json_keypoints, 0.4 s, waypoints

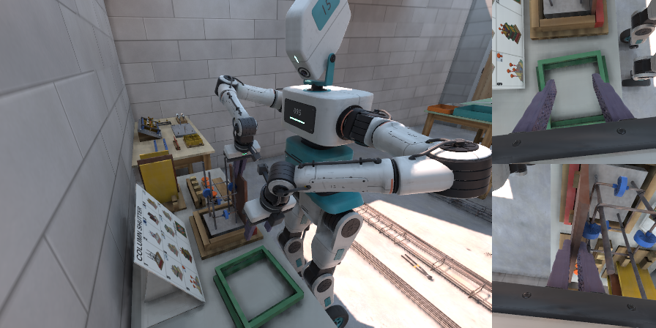R 374 -73 988, 1 -43 -90, 100 3 0, 12. L 423 242 960, 5 -42 -91, -99 -11 0, 60. Base. Camera 632 719 1439, -32 -84 -44, -93 37 -3
{"right": {"points": [372.5, -21.6, 1096.6, 358.1, -74.0, 988.4, 389.7, -73.0, 988.4]}, "left": {"points": [417.6, 292.8, 1068.6, 383.5, 237.6, 959.9, 463.3, 246.8, 959.9]}, "base": [0.0, 0.0, 0.000]}

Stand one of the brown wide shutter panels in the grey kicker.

{"right": {"points": [373.7, -22.1, 1076.3, 365.0, -74.4, 968.2, 385.0, -73.8, 968.2]}, "left": {"points": [417.5, 292.3, 1068.8, 383.7, 237.2, 960.1, 462.9, 246.3, 960.1]}}
